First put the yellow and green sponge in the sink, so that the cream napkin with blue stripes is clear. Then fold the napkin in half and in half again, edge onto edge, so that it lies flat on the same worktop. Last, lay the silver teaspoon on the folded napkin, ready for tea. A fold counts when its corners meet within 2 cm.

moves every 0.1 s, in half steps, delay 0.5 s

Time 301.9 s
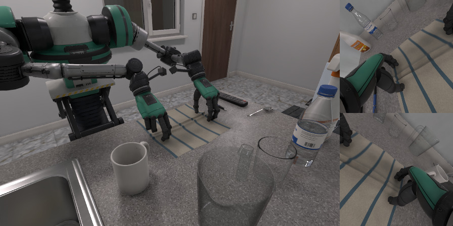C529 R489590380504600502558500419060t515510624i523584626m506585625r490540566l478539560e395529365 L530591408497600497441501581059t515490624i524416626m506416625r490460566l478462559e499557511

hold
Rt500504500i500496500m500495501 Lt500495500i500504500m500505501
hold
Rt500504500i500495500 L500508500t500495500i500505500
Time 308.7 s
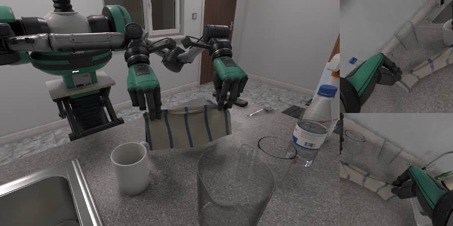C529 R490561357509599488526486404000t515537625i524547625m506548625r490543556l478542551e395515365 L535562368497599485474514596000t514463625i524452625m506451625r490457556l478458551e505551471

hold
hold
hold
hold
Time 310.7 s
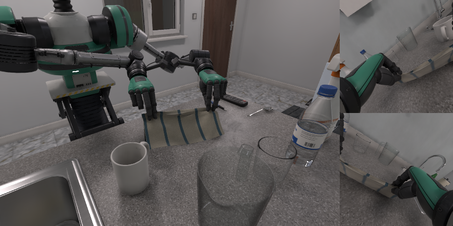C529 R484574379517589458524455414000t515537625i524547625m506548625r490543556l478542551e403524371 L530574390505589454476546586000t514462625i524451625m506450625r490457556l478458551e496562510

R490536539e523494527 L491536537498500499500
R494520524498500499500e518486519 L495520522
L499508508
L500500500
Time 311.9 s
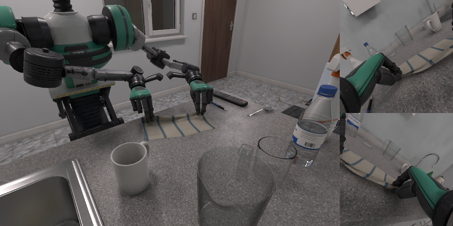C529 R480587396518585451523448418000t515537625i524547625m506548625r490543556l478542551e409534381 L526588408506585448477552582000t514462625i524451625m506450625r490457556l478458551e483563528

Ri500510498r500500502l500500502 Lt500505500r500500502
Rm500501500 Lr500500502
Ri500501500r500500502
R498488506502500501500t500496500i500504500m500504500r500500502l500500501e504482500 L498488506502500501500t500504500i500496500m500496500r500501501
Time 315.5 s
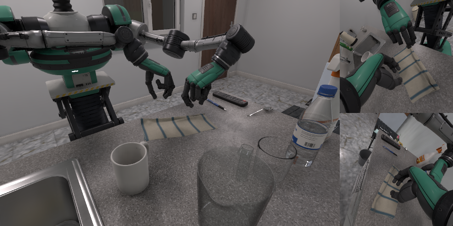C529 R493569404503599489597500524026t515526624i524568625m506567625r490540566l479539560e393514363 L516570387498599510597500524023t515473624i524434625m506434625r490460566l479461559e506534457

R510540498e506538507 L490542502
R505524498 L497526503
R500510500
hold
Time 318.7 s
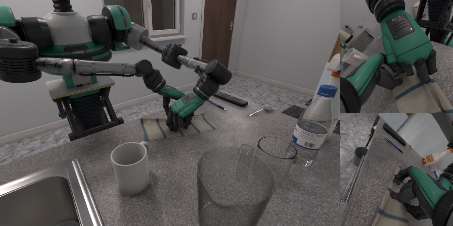C529 R505590404508599486597496525027t514526625i524568625m506568625r490540566l479539560e401527370 L506590386497600509597501526024t515473624i524434625m506434625r490460566l479461559e504545462

Rt501506500i500494500m500495500 L503508499t500496500i500505500m500504500
Rt500506500i500494500m500495500 Lt500495500i500505500m500505500
Rt501507500i500494500m500495500 L502508501t500495500i500506500
Rt501507500i500494500m500495500 Lt499495500i500506500m500504501
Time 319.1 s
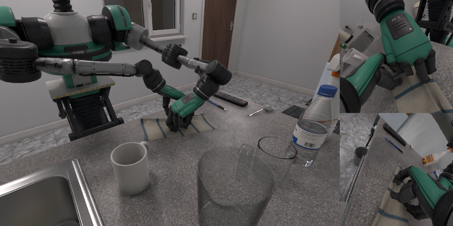C529 R504590404508599486597496525024t514527625i524566626m506565625r490540566l479539560e401527370 L506590386496600509597501526020t515472624i524436625m506435625r490460566l479461559e504545462

Rt501508500i500494500m500495500 Lt499495500i500506500m500504501
R501510498t501508499i500494500m500495500 Lt500495500i500506500m500504501
Rt501508499i500493499m500494500 Lt500494500i499507499m500504500
Rt501508499i500493498m500494499 Lt500493499m500505500
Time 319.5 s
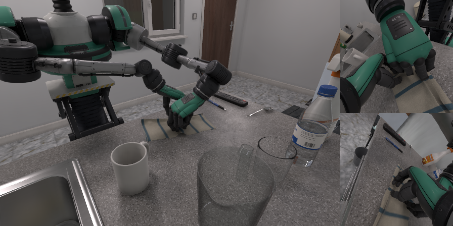C529 R505590404508599486597496525013t514531625i524559626m506559626r490540566l479539560e401527370 L506590386497600509597501526010t516467625i524443626m506442625r490460566l479461559e504545461

Ri500498499m500494499 Lt500493499m500504500
Rt501506498i499497499m500498498 Lt500497499i500502499m500505500
Rt501511496i498495498m500495497r500501498l500501498 Lt500493498i499503499m500501499
Rt502514495i498492497m499494496r500500497l501500497 Lt500488496i498505498m500503498r500500498l500499499
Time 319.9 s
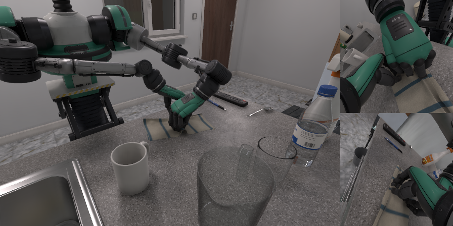C529 R505590404508599486597495525000t514538625i524552626m506553626r490540566l479539560e401527370 L506590386496600509597501526000t515462625i524449626m506447625r490460566l479461559e504545462

Ri498493498r500500497l501500497 Lt501484495i498506497m500504497r500500497l501500497
Rr500500497l501500497 Lr500500497l501499497
Rr500500497 Lr500500497
Rr500500497l500500498 Lr500500497l501500498
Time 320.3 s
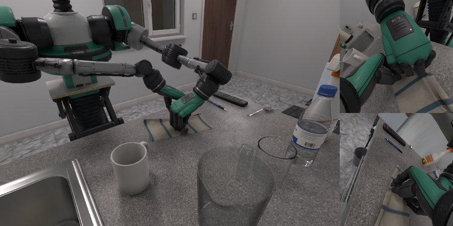C529 R505590404509599486597495525000t514539625i524551626m507552626r490540566l479539559e401527370 L506590386496600509597501526000t515463626i524451625m506451625r490460566l479461559e504545462

Rr500500497l500500498 Lm499504498r500500497l500500498
Rl500500498 Lr500500497l500500498
Rr500501497l500501498 Lr500499497l500500498
Rl500501498 Ll500499498
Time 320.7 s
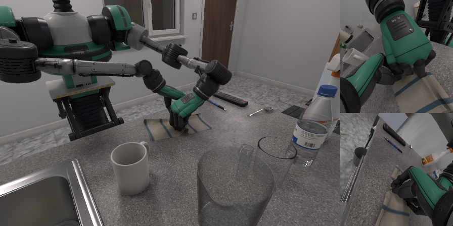C529 R505590404508599486597495525000t514539625i524550626m506551625r490540562l480539555e401527370 L506590386496600509597501526000t515462625i524451625m507450625r490460562l479460556e504545462

Lr500499498l500499498
Rr499501499l500501499
Lr499499499l500499499
Rr499501499l500501499
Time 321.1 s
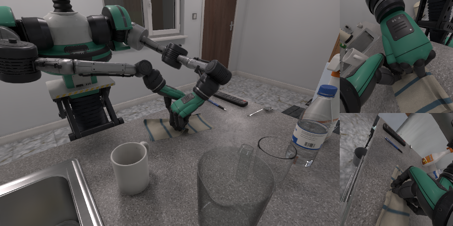C529 R505590404508599486597495525000t514539625i524550626m506551625r491540558l479540553e401527370 L506590386496600509597501526000t515462625i524452625m506450625r490460559l479460554e504545462

Rr500502499 Lr500499499
R501498498 L502498501r500498499
R503482499 L502482501
R506468500 L502466501
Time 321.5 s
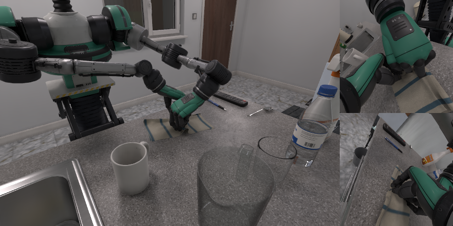C529 R505590404508599486597495525000t514539625i524550626m506551625r490541557l478541551e401527370 L506590386497600509597501526000t515462625i524451625m506450625r490459557l478459552e504545462

R505460504 L500458500
R505456504e501500503 L500458500
R503458503e501506503 L499460502
R504472502 L500472500
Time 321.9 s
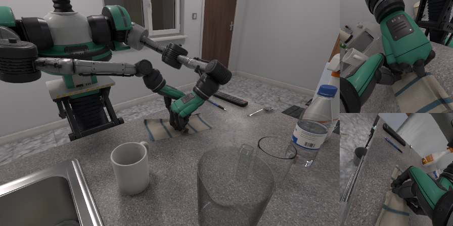C529 R505588404508599486597496525000t514539625i524550626m506551625r490543556l478542551e401526370 L506589386496599510597501526000t515462625i524452625m506450625r490457556l478458551e505545462

R502488501 L500488500
hold
hold
R500496500 L500496500
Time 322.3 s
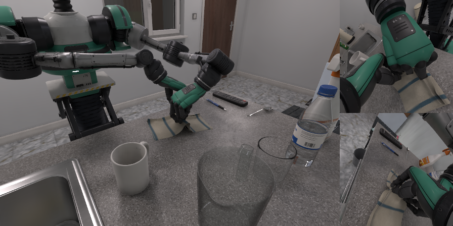C529 R506580405508599486597496525000t514539625i524550626m506551625r490543556l478542551e402525370 L506580386496599509597501526000t515462625i524452625m506450625r490457556l478458551e505542462

R506480502501500498500 L506480502501500498500
R512462503500500496500 L509462504502500494500
R516450504500500494500 L515450506500500494500
R517446505502500494500 L517446505500500494500
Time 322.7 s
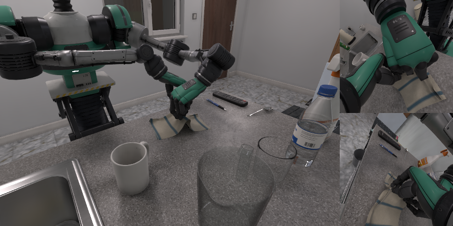C529 R507578405508599486597496525000t514539625i524550626m506551625r490543556l478542551e402525371 L507579386496599510597501526000t515462625i524452625m506450625r490457556l478458551e506541461

R521444507502500494500 L523446507502500494500
R527448507501500492500 L527450509503502493500e509460495
R533454510504500486500e512474512 L533456510503500488500e511454500
R537460511505500483500e511474511 L537462511505500483500e510452502
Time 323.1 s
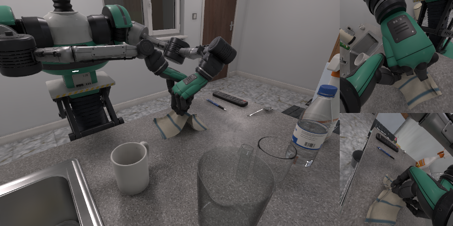C529 R509572405510599487597493525000t514539625i524550626m506551625r490543556l478542551e403522371 L509572387499599510597498526000t515462625i524452625m506450625r490457556l478458551e506538461

R538466512505500483500 L537468511506500481500e508456501
R535476510505498483500 L535476510505500483500e504468500
R522486505503500488500 L524486506
hold
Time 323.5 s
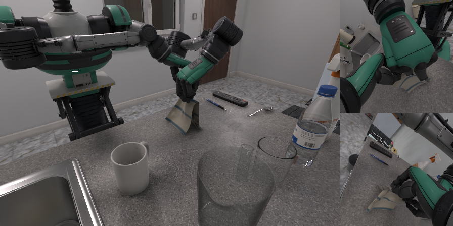C529 R515561407517598488596487525000t514539625i524550626m506551625r490543556l478542551e405517373 L515562388505599512596492526000t515462625i524452625m506450625r490457556l478458551e508531460

hold
hold
hold
hold
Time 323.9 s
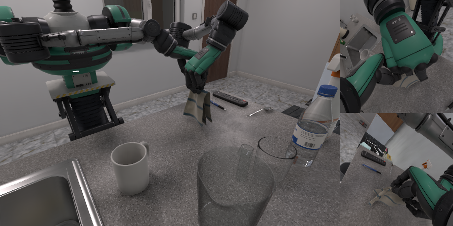C529 R522555409527596492594475525000t514539625i524550626m506551625r490543556l478542551e407516375 L522557390516598515595481525000t515462625i524452625m506450625r490457556l478458551e509524460

hold
hold
R500498500
hold
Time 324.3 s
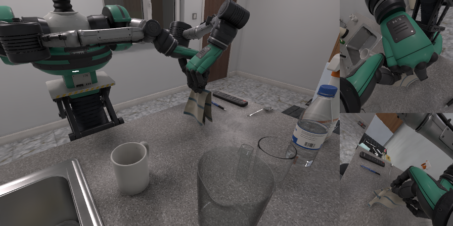C529 R522555409528596492594475525000t514539625i524550626m506551625r490543556l478542551e407516375 L522557390516598515595480525000t515462625i524452625m506450625r490457556l478458551e509524460

hold
hold
hold
hold
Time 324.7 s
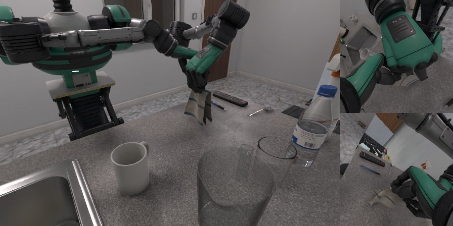C529 R522555409527596492594475525000t514539625i524550626m506551625r490543556l478542551e407516375 L522557390516598515595480525000t515462625i524452625m506450625r490457556l478458551e509524460

hold
hold
hold
hold
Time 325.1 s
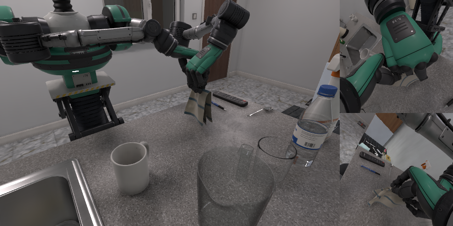C529 R522555409527596492594475524000t514539625i524550626m506551625r490543556l478542551e407516376 L522557390516598515595480525000t515462625i524452625m506450625r490457556l478458551e509524460

hold
hold
hold
hold
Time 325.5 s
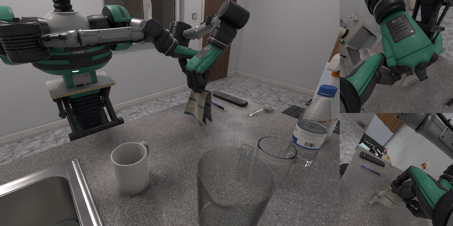C529 R522555409527596492594475525000t514539625i524550626m506551625r490543556l478542551e407516376 L522557390516598515595480525000t515462625i524452625m506450625r490457556l478458551e509524460

hold
hold
hold
hold
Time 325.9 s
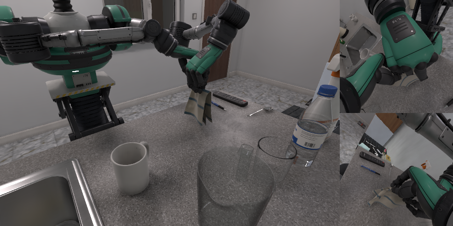C529 R522555409527596492594475525000t514539625i524550626m506551625r490543556l478542551e407516376 L522557390516598515595480525000t515462625i524452625m506450625r490457556l478458551e509524460

hold
hold
hold
hold
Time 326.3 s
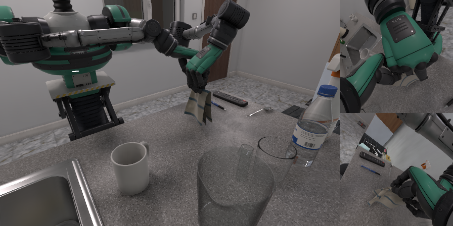C529 R522555409527596492594475525000t514539625i524550626m506551625r490543556l478542551e407516376 L522557390516598515595480525000t515462625i524452625m506450625r490457556l478458551e509524460

hold
hold
hold
hold
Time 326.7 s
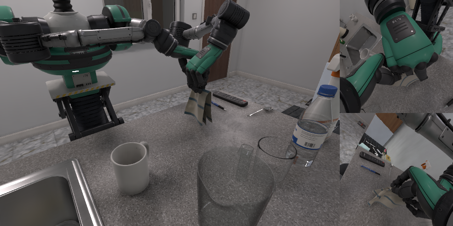C529 R522555409527596492594475525000t514539625i524550626m506551625r490543556l478542551e407516376 L522557390516598515595480525000t515462625i524452625m506450625r490457556l478458551e509524460

hold
hold
hold
hold
